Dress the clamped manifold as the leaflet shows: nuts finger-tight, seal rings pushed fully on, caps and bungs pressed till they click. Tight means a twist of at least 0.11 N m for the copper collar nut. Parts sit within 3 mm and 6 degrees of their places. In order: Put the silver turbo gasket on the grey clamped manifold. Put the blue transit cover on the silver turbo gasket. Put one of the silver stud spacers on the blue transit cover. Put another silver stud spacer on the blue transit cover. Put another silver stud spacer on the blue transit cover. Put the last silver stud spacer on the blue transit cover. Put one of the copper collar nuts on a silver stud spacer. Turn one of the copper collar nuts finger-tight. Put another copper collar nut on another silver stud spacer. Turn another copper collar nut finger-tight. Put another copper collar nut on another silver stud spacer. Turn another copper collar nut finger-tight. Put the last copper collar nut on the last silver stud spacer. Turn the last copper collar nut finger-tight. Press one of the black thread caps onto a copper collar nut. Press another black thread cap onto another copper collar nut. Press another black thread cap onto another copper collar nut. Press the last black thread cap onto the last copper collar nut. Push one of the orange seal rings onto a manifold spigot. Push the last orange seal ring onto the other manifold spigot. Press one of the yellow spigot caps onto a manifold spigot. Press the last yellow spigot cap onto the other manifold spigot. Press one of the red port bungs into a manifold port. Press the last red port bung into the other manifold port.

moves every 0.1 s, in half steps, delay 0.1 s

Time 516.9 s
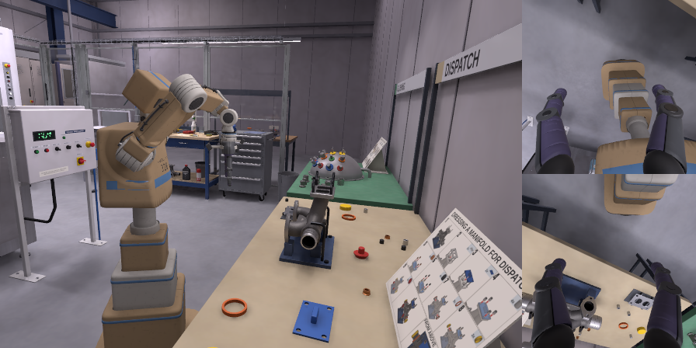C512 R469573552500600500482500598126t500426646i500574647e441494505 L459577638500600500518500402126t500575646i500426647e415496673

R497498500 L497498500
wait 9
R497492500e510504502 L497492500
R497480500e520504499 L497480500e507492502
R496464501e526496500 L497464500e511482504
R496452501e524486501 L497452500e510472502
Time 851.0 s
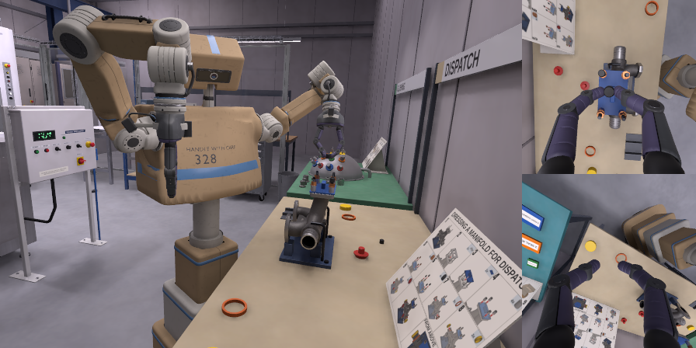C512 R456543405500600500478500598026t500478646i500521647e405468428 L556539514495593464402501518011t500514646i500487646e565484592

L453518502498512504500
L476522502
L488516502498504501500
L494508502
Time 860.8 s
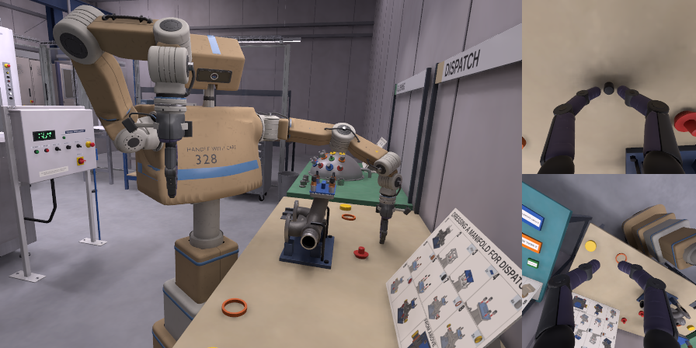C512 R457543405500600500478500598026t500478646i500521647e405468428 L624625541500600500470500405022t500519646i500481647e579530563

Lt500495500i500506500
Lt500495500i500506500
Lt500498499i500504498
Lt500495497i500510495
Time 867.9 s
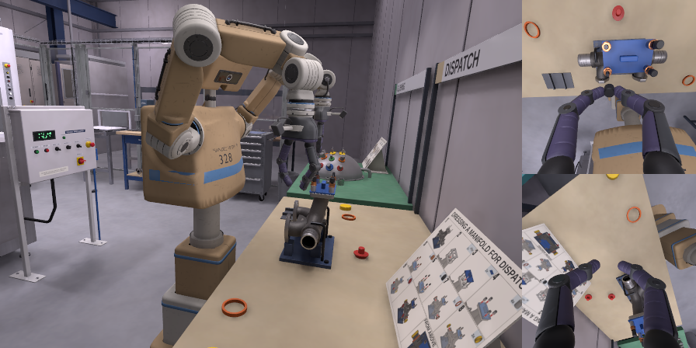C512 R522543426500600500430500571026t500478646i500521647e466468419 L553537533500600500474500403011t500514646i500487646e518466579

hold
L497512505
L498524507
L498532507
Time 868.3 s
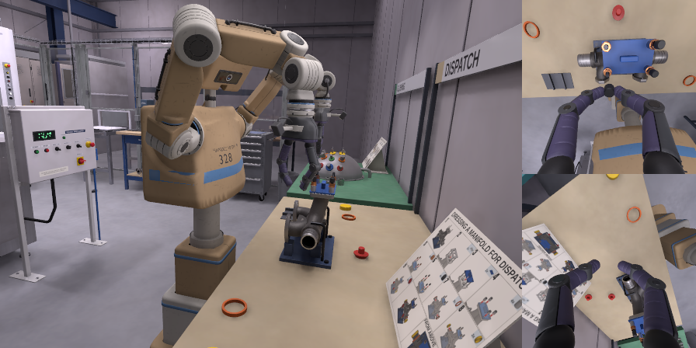C512 R522543426500600500430500571026t500478646i500521647e466468419 L553539533500600501474501403011t500514646i500487646e519466580

L497530505
L497518505
hold
L497498503497500500500
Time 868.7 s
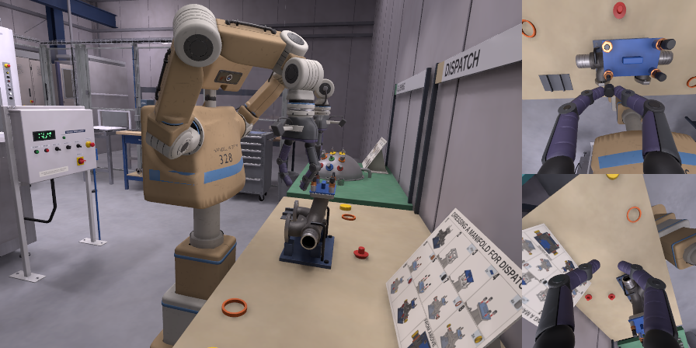C512 R522543426500600500430500571026t500478646i500521647e466468419 L553544534500600501474501403011t500514646i500487646e523469582

hold
L498498504
hold
hold
L498498504
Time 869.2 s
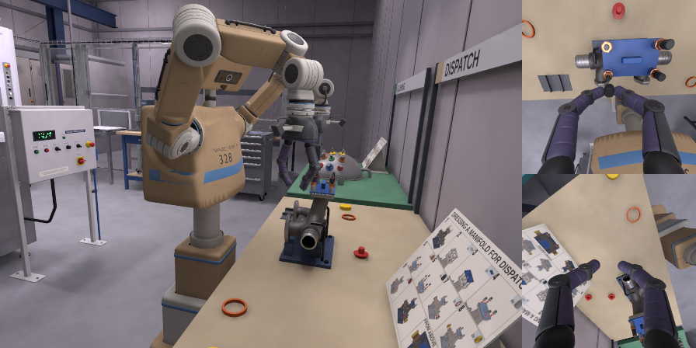C512 R522543426500600500430500571026t500478646i500521647e466468419 L553544534500600499474499403011t500514646i500487646e523469583

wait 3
L498506504
L498514504
L498524504
L498530504502500499500
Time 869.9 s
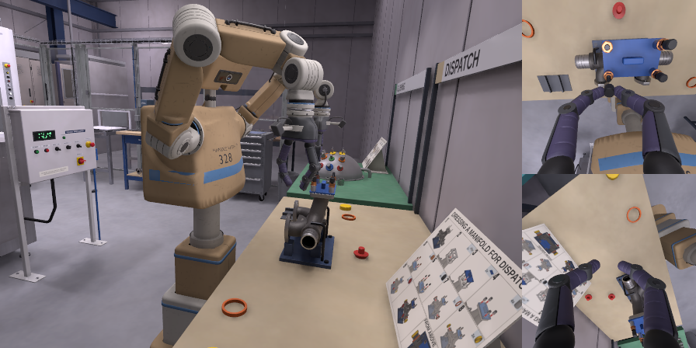C512 R522543426500600500430500571026t500478646i500521647e466468419 L553546534500600499474499403011t500514646i500487646e524470584

L498528504
L497524503500500500500
L497518503
L497514503
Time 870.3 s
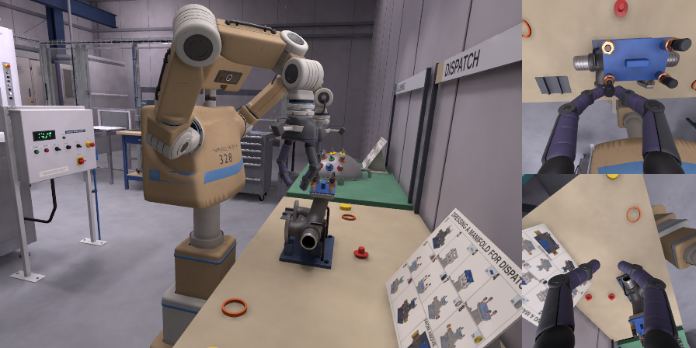C512 R522543426500600500430500571026t500478646i500521647e466468419 L554552534500600500474500403011t500514646i500487646e527473584

L498512504
L498512504
L497510503
L497510503
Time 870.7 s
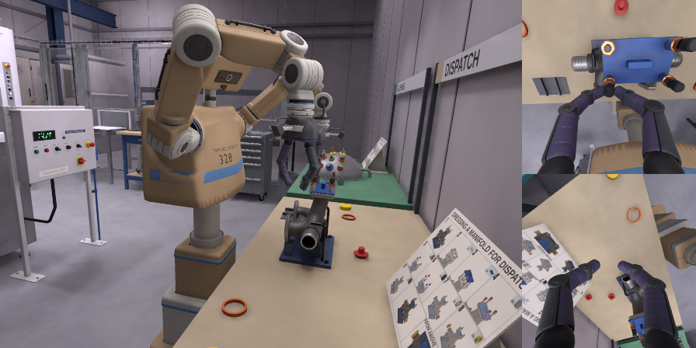C512 R522543426500600500430500571026t500478646i500521647e466468419 L553556535500600500474500403011t500514646i500487646e529474584

L497508503
L498508504
L500508503
L498510501
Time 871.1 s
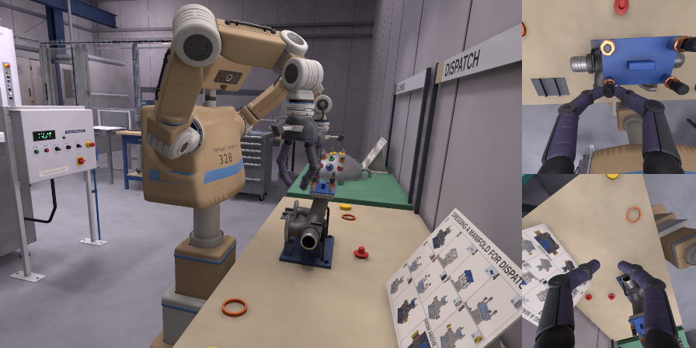C512 R522543426500600500430500571026t500478646i500521647e466468419 L553558535500600500474500403011t500514645i500487646e530475585

hold
L498508504
hold
hold
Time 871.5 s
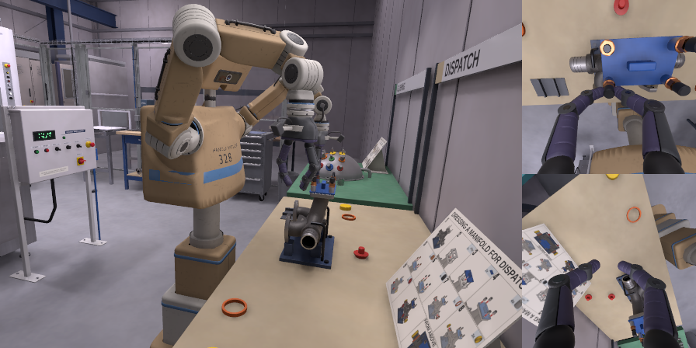C512 R522543426500600500430500571026t500478646i500521647e466468419 L553558534500600500474500403010t500514645i500487646e530476584

L498502504i500512496
L497496505t500493497i500509497
Lt500497499i500503499
Lt500501500i500499500
L495498504t500503500i500497500
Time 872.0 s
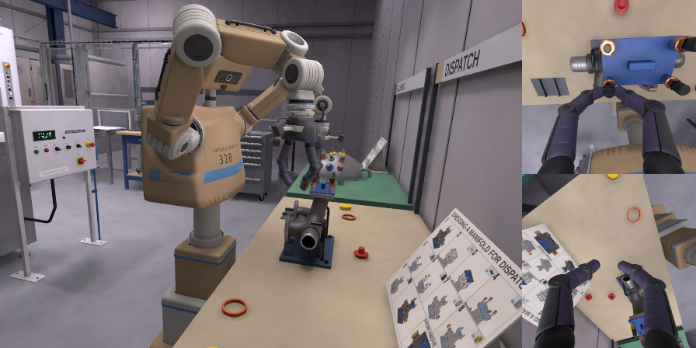C512 R522543425500600500430500571026t500478646i500521647e466468419 L553558535500600500474500403012t500515645i500487646e530475585

Lt500504500i500496500
hold
Li500497500
Lt500501500i500497500
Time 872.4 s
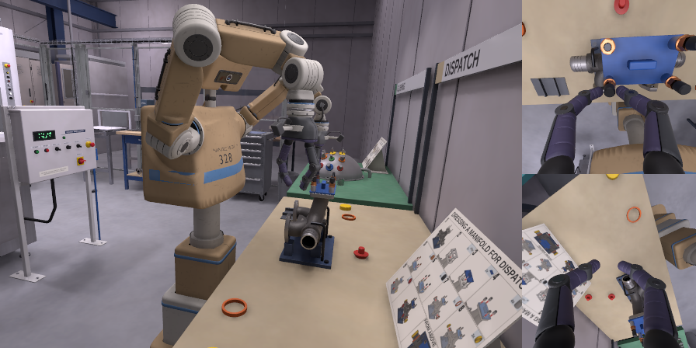C512 R522543426500600500430500571026t500478646i500521647e466468419 L553558535500600500474500403020t500519645i500483646e530475585

Lt500501500
hold
Lt500501501i500499501
hold
Li500499500
hold
L498494504
L497490505
L495484504
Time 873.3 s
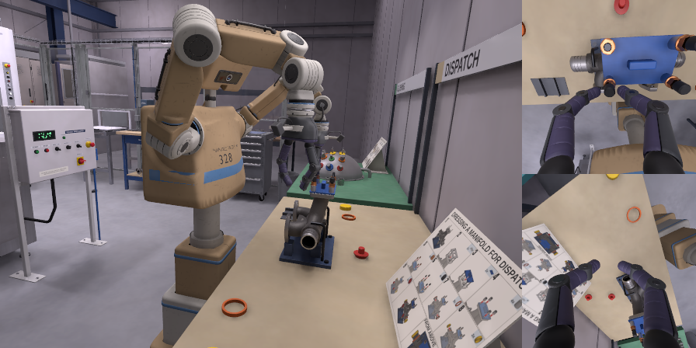C512 R522543426500600500430500571026t500478646i500521647e466468419 L553558535500600500474500403024t500521646i500480646e530475585

L495474504t500502500i500498501
L501460507
L507450518500498500500i500499500
L522456546500494500500
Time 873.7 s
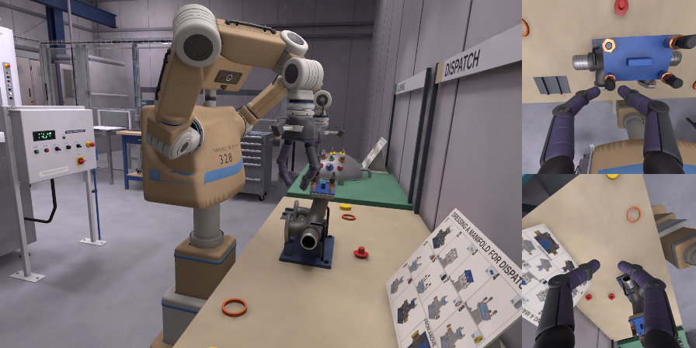C512 R522543426500600500430500571026t500478646i500521647e466468419 L553552535500600500474500403027t500522646i500479647e527473585

L539474576500492500500
L545498593500492500500
L547516598502492499500
L540530596502490499500
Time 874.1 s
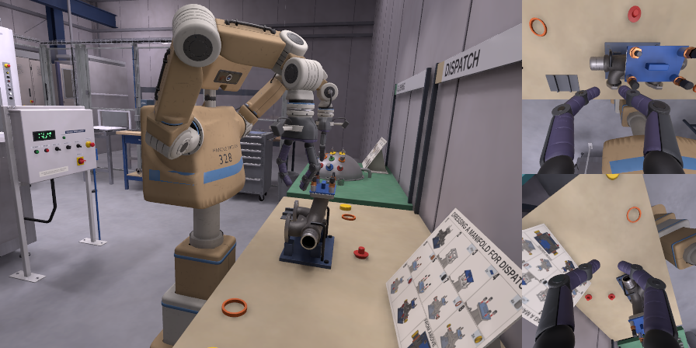C512 R522543426500600500430500571026t500478646i500521647e466468419 L561547549500600500479500402027t500523646i500479646e526471594

L536536595500490500500
L533540594500488500500
L532544593502488499500
L528548594502488499500
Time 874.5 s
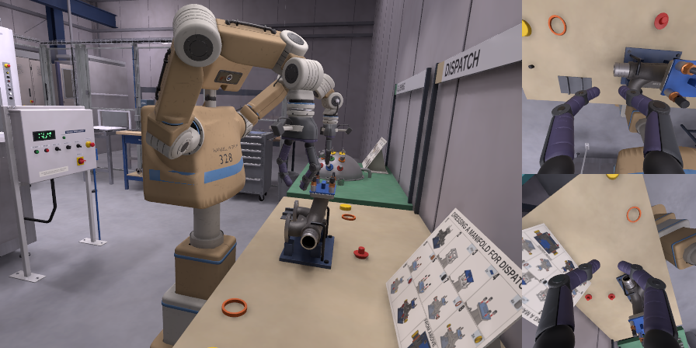C512 R522543426500600500430500571026t500478646i500521647e466468419 L569555569500600499487499401028t500523646i500479646e529475608

L526548592502486499500
L524548592502486499500
L521552592502486499500
L517554590502486499500e510550546
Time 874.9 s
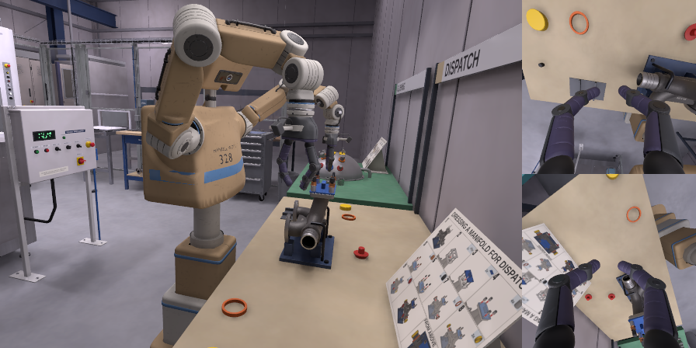C512 R522543426500600500430500571026t500478646i500521647e466468419 L576566590500600500497500400028t500523646i500479646e530483619

L515554588502488499500e508554545
L512556591502488499500e504552543
L510554588502486499500e502550537
L507556587502486499500e501548533
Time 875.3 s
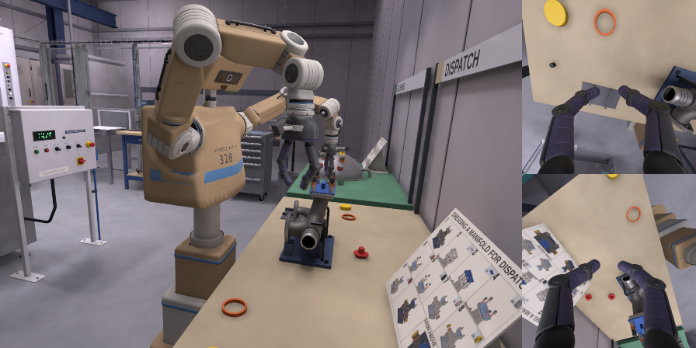C512 R522543426500600500430500571026t500478646i500521647e466468419 L580579609500600500506500400028t500523646i500479646e531493630

L504558590502488499500e501552530
L501558587502488499500e498556530
L498558587502488499500e499554524
L494558585502490499500e498550520
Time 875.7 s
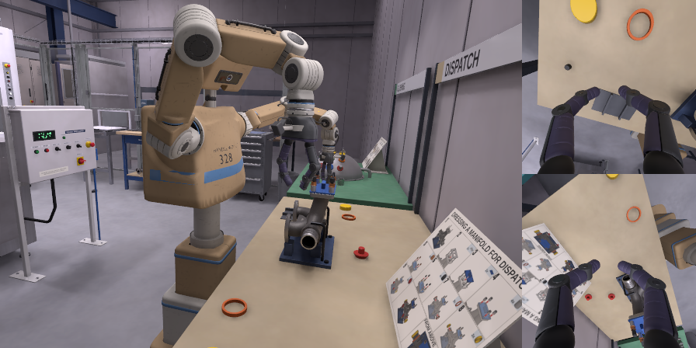C512 R522543426500600500430500571026t500478646i500521647e466468419 L581592629499600500516500401028t500523646i500479646e531505638

L492558582500492497500e500550513
L490554576500492497500e497544513
L486548568502494499500e501544507
L486538555502496499500
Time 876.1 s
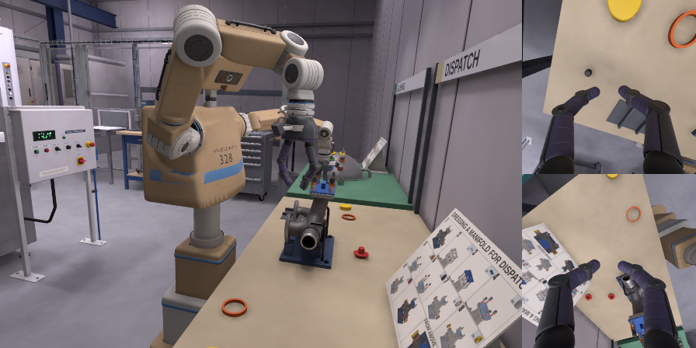C512 R522543426500600500430500571026t500478646i500521647e466468419 L580605647499600500523500403028t500523646i500479646e530515642

L489528540502496499500
L490518526
L491510515
L492502506
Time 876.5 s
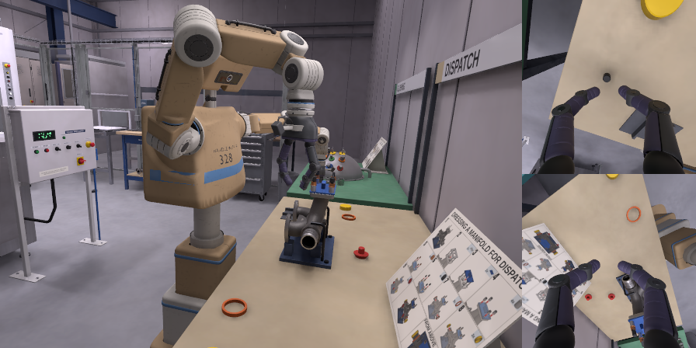C512 R522543426500600500430500571026t500478646i500521647e466468419 L578613657499600500526500403028t500523646i500479646e530521642

hold
L499496498
hold
hold
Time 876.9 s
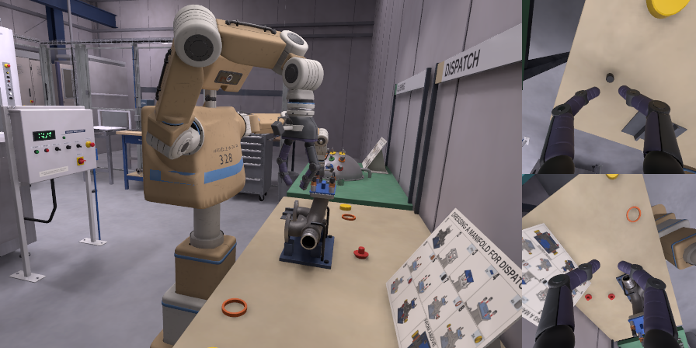C512 R522543426500600500430500571026t500478646i500521647e466468419 L578614658500600500526500403028t500523646i500479646e529522643

hold
hold
L496494495
L494494492
hold
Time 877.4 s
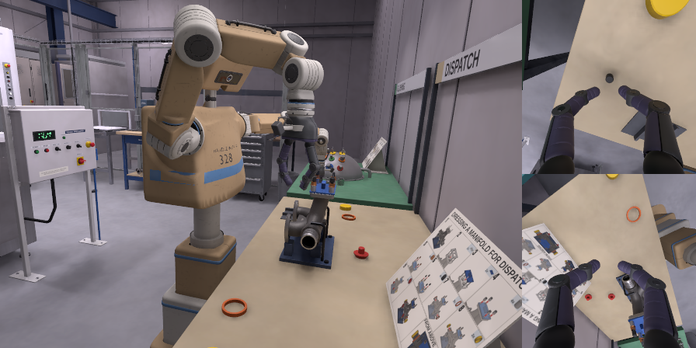C512 R522543426500600500430500571026t500478646i500521647e466468419 L578613658500600500526500403028t500523646i500479646e529521643

hold
hold
L496504498
L496514498
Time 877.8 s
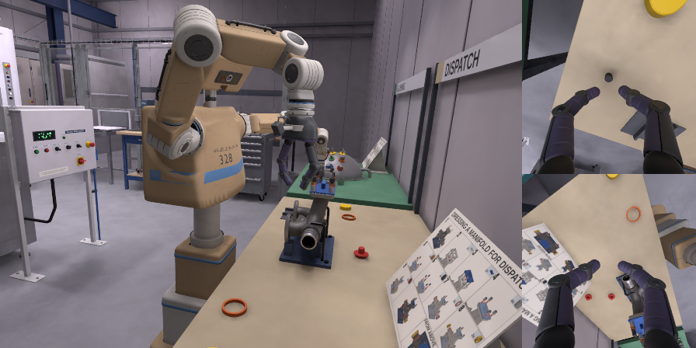C512 R522543426500600500430500571026t500478646i500521647e466468419 L578614658500600500526501403028t500523646i500479646e529521643

L497528500
L498538501499498498500
L500540500
L499534498t500494500i500505500
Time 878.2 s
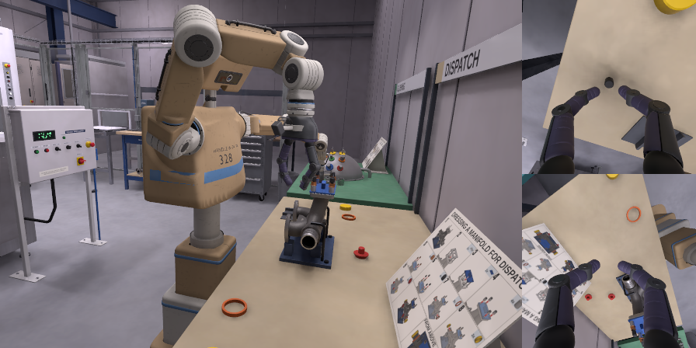C512 R522543426500600500430500571026t500478646i500521647e466468419 L578621658500600500527500404028t500523646i500479646e530525642

L496524498
L496512498t500494500
Lt500494500i500505500
Lt500494500i500505500
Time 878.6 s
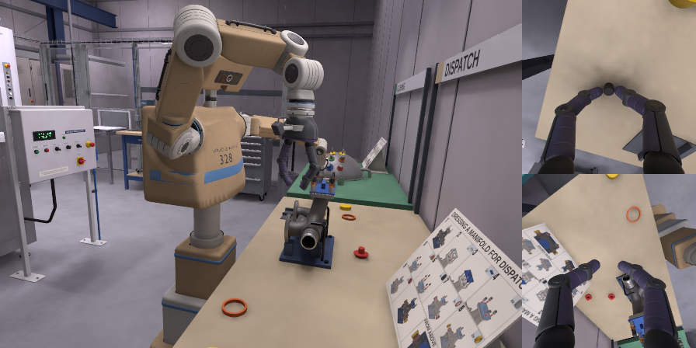C512 R522543426500600500430500571026t500478646i500521647e466468419 L578626658500600500527500404017t500516646i500483646e531529640

Lt500497500
Lt500497498i500505498
Lt500493496i500511495
Lt500490495i500515493
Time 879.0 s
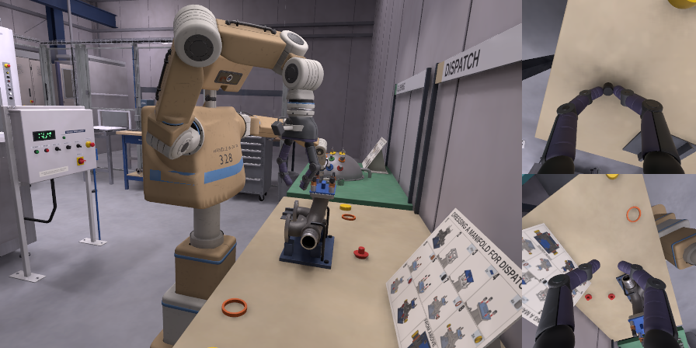C512 R522543426500600500430500571026t500478646i500521647e466468419 L578626658500600500527500404013t500514647i500484647e531529640

Li500514494
L496492498t500490496
L496488498
L496480498
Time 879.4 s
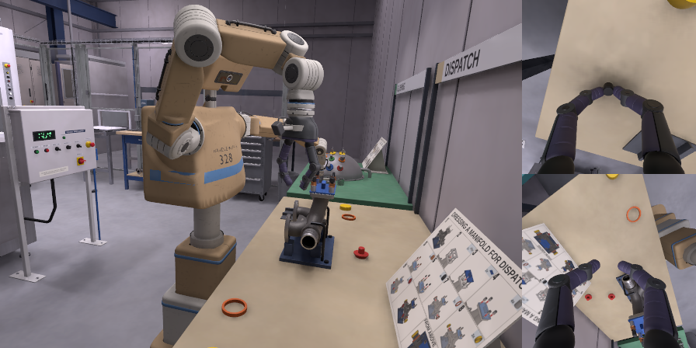C512 R522543426500600500430500571026t500478646i500521647e466468419 L578626658500600500527500404011t500513646i500486646e531529641

L497470497
L498454491
L503438482500504500500
L510426461500508500500
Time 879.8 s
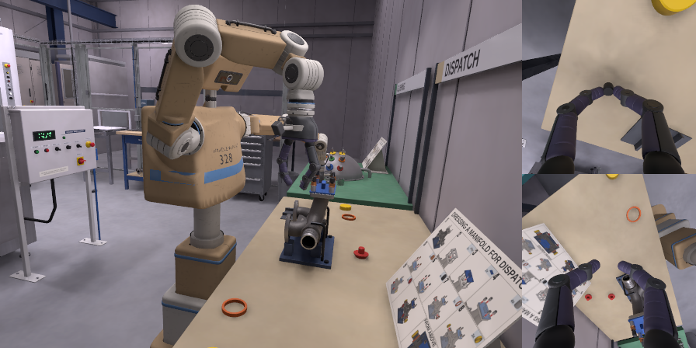C512 R522543426500600500430500571026t500478646i500521647e466468419 L578619657500600500526500403011t500513646i500486646e530525642

L516416438500512500500
L517416426501516502500
L517418419500518503500
L514420416498520501500
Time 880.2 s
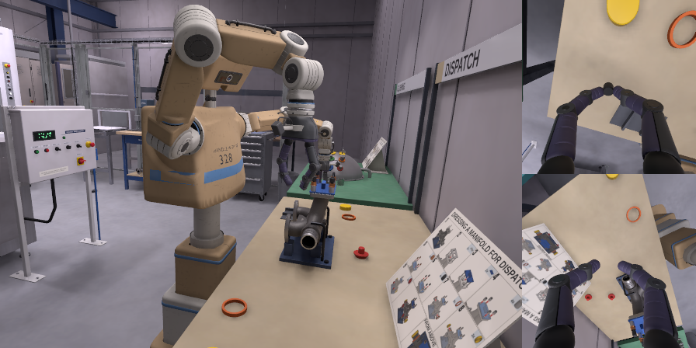C512 R522543426500600500430500571026t500478646i500521647e466468419 L582601644501600500516500401011t500513646i500486646e530515642

L511424416498522501500
L507426414500522503500e519452456
L505428411501524502500e518442449
L503430409500526500500e515442446
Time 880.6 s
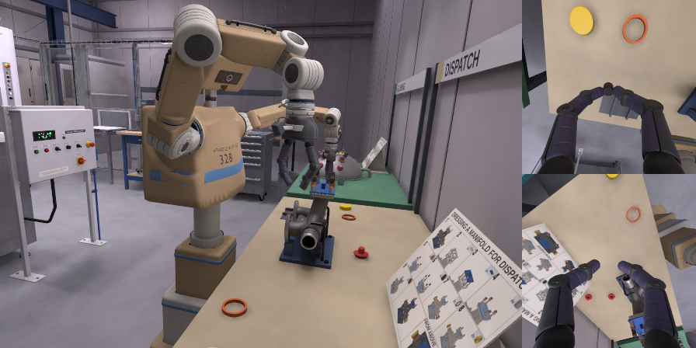C512 R522543426500600500430500571026t500478646i500521647e466468419 L585585626500600500500500400011t500513646i500486646e533506635

L501434409498526501500e513450443
L498434406498526501500e511450437
L494438404500526500500e508450434
L491440404500526500500e504452432
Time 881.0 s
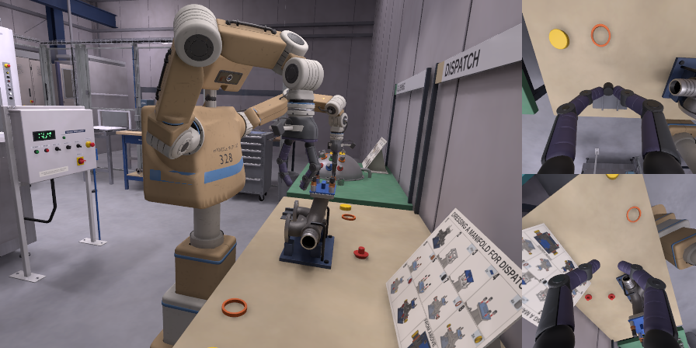C512 R522543426500600500430500571026t500478646i500521647e466468419 L586572606500600500480500402011t500513646i500486646e535493624

L490442402498528501500e504460429
L485448403498528501500e503466428
L483450400498526501500e495464424
L480454403498524501500e492468424
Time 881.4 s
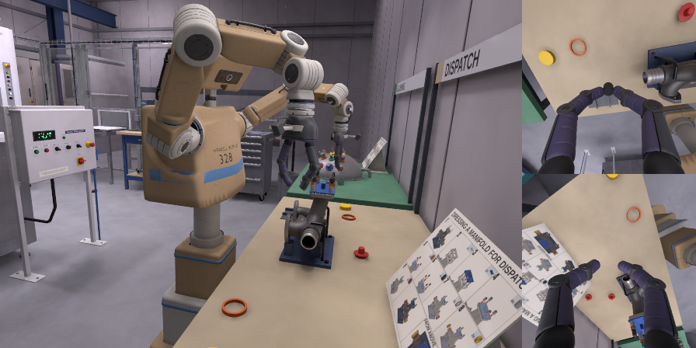C512 R522543426500600500430500571026t500478646i500521647e466468419 L584560584500600500460500408011t500513646i500486646e534484610

L477454400500524500500
L473458398500524500500
L470462398497524500500e484478417
L469468399497522500500
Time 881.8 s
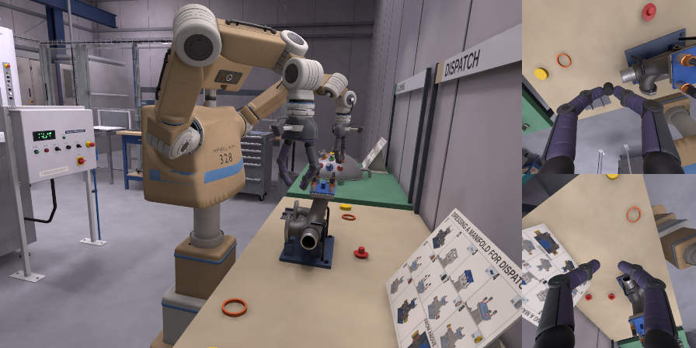C512 R522543426500600500430500571026t500478646i500521647e466468419 L580551562500600501444500417011t500513646i500486646e532477594

L466472401500518500500
L464476408500516500500
L464482418498514501500
L468488436497510500500
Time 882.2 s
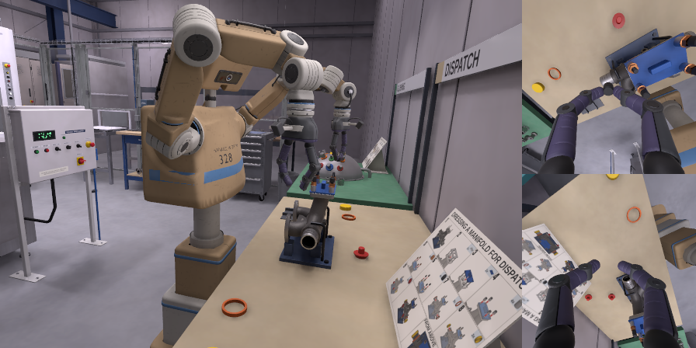C512 R522543425500600500430500571026t500478646i500521647e466468419 L573545541500600501433501426011t500513646i500486646e527474577

L474492449497508500500
L481494467
L488498482
L492498494
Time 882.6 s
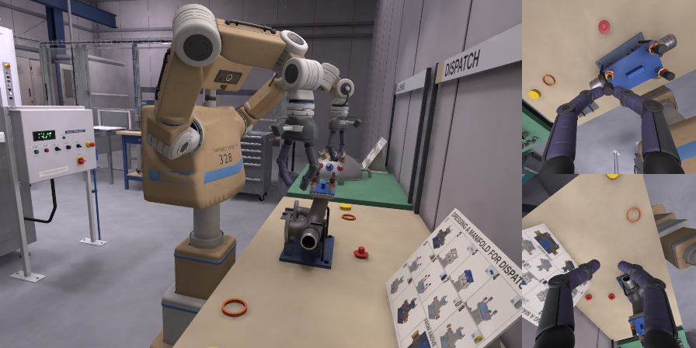C512 R522543426500600500430500571026t500478646i500521647e466468419 L568544530500600500430500429011t500513646i500486646e524474569

L496498501500502500500
hold
hold
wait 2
L498500507
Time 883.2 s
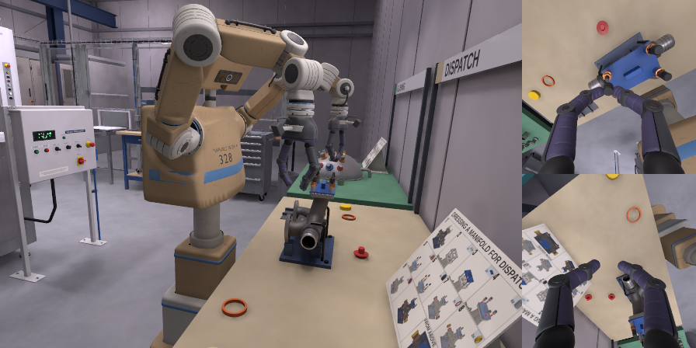C512 R522543426500600500430500571026t500478646i500521647e466468419 L568544529500600500429500429011t500513646i500486646e523474568

L498502510
L498500510
hold
L498498504
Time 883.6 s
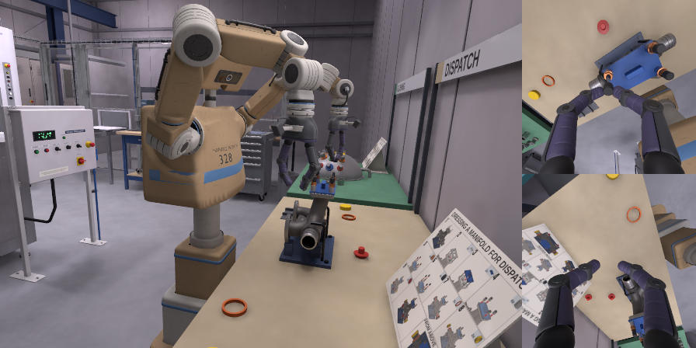C512 R522543426500600500430500571026t500478646i500521647e466468419 L568544530500600500429500429011t500513646i500486646e524474569

hold
hold
L495504504
L495512504
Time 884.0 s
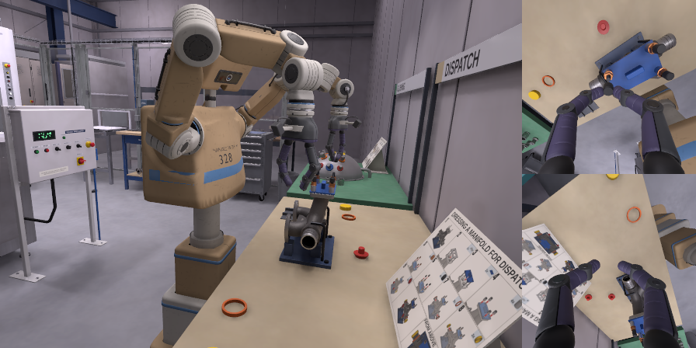C512 R522543425500600500430500571026t500478646i500521647e466468419 L568544530500600500429500429011t500513646i500486646e524474569

L497522505
L495528507
L495528507
L495526504
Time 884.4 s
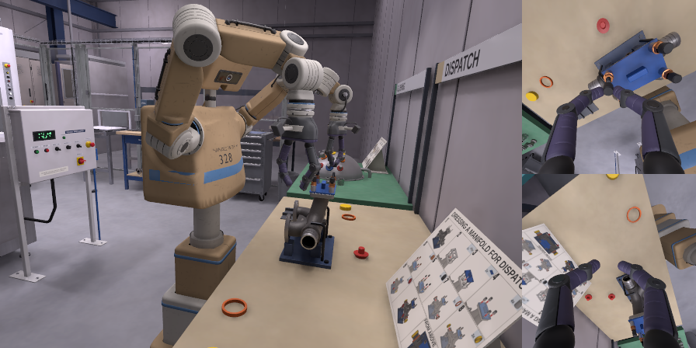C512 R522543426500600500430500571026t500478646i500521647e466468419 L567550531500600500429500429011t500513646i500486646e526476571

L497520503
L497516503
L497514503
L498512504
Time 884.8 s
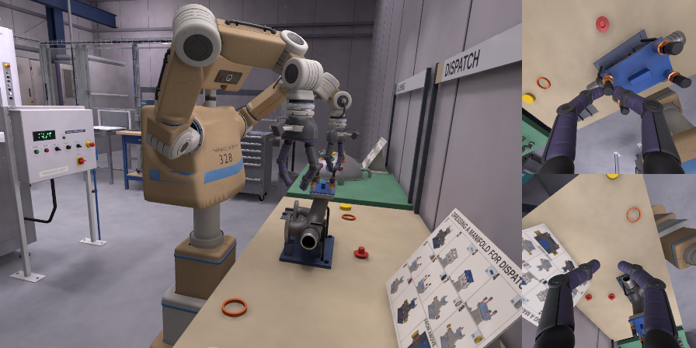C512 R522543426500600500430500571026t500478646i500521647e466468419 L567555531500600500429500429011t500513646i500486646e529477573

L498512504
L497510503
L497508503
L497508503
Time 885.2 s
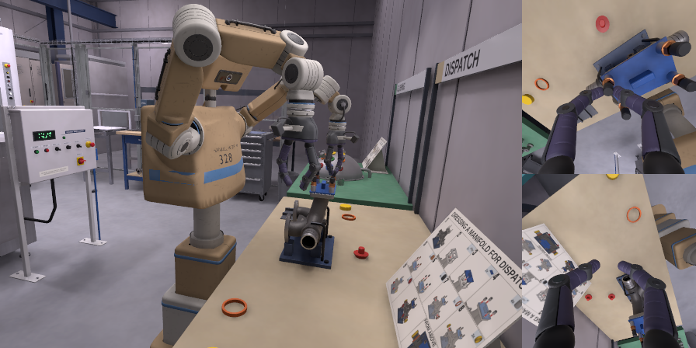C512 R522543426500600500430500571026t500478646i500521647e466468419 L567557531500600500429500429011t500513646i500486646e530479574

L497510503
L498512504
L498510504
L498510504
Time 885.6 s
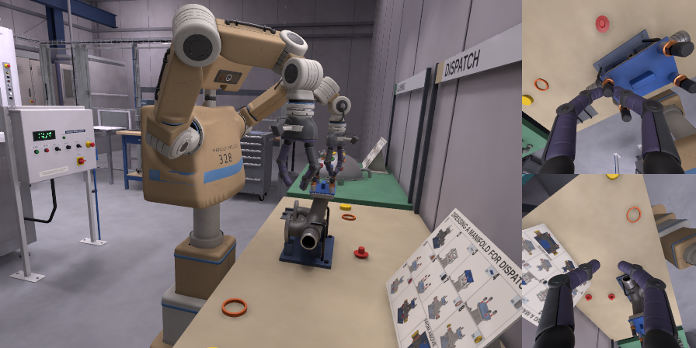C512 R522543426500600500430500571026t500478646i500521647e466468419 L567558531500600500429500429010t500512645i500486645e530479574

hold
hold
L497502505
L495498504t500494498i500510497
L495498504t500498499i500504499
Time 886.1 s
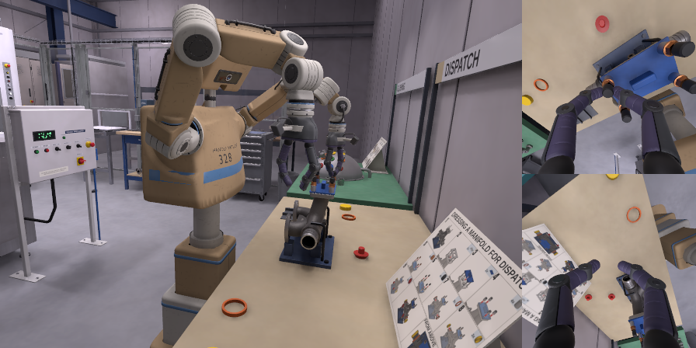C512 R522543426500600500430500571026t500478646i500521647e466468419 L567558531500600500429500429010t500512645i500486645e530479574

Lt500501500i500499500
Lt500503500i500497500
Lt500504500i500497500
hold
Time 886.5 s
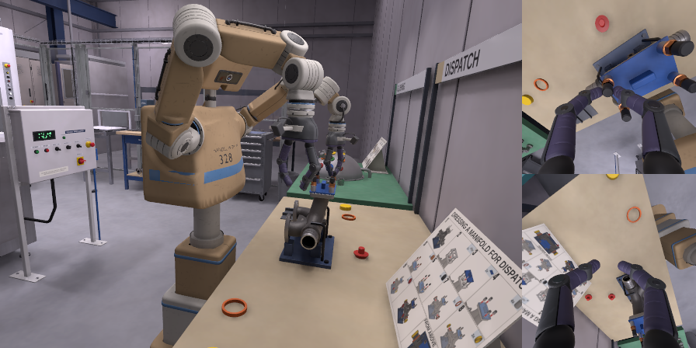C512 R522543426500600500430500571026t500478646i500521647e466468419 L567558531500600500429500429014t500514645i500483646e530479574

hold
Lt500503500
Lt500503500i500499500
Lt500503501i500498501
hold
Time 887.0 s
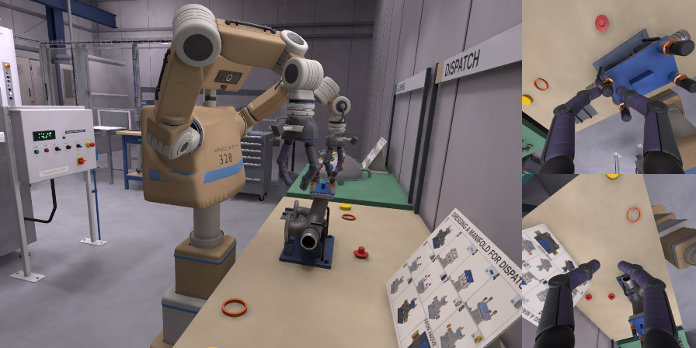C512 R522543426500600500430500571026t500478646i500521647e466468419 L567558531500600500429500429022t500519645i500481646e530479574

hold
R495502504t500488500i500512500 L497494505
R493510504500502500500t500476500i500524500 L497490505
R488526505500504500500t500477500i500523500 L495480504
R485542504500506500500 L497468505
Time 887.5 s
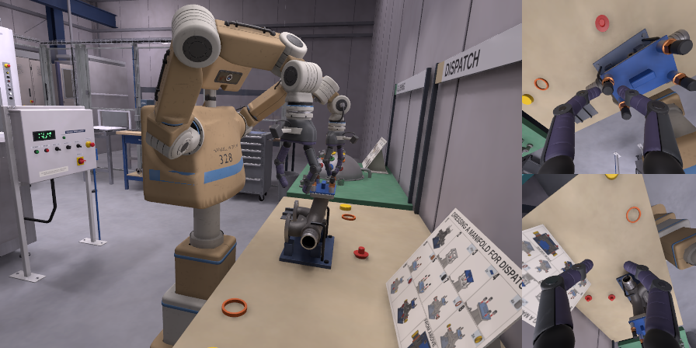C512 R521545426500600500430500572056t500462647i500535647e465468418 L567557531500600500429500429024t500521646i500480647e530479575

R478562505500510500500 L494452515500496500500
R475576507500512500500 L494438531500490500500
R471586508500516500500e510554453 L493430552500482500500
R467594507499520498500 L493428570500476500500
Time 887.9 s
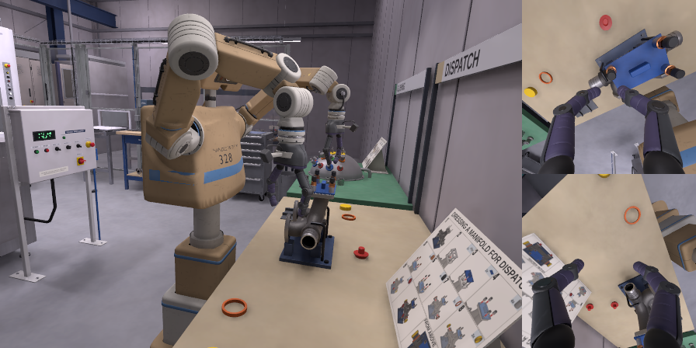C512 R517560426500600500436500577075t500453646i500545647e465475410 L566546535501600500433500426024t500521646i500480647e526474576

R465596508499522498500e511564457 L490440583501474502500e473466546
R462596508500524500500e512568461 L491454593501470502500e469466554
R458596509500526500500e511574463 L490472601501468502500e475476564
R456596510500524500500e511578466 L490490604501468502500
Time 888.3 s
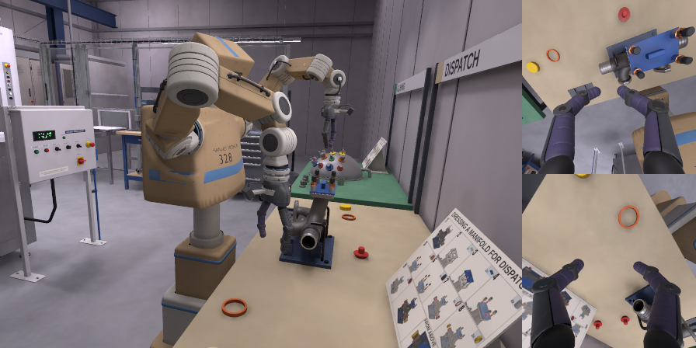C512 R509582427500600500451500587076t500453646i500546647e468489401 L565534553501600499450500413024t500521646i500480647e520466588

R451594509500524500500e507570474 L490510601501470502500
R448590509500522500500e501568476 L491526593501474502500
R446576510500518497500e495568478 L492534576500480500500
R445562509500514497500e485566479 L493534558502486499500
